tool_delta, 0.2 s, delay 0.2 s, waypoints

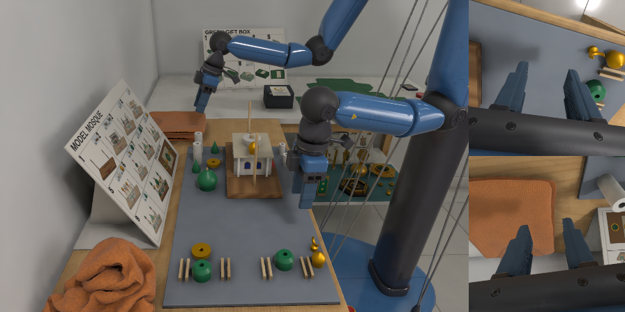R -112 446 1096, -33 94 -7, 21 0 -98, 40. L 165 470 626, -3 100 0, 13 1 -99, 46. Base. Camera 574, 1 51 86, 100 -2 0

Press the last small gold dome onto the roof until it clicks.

R500500500 L507577524498502467500 B500500500
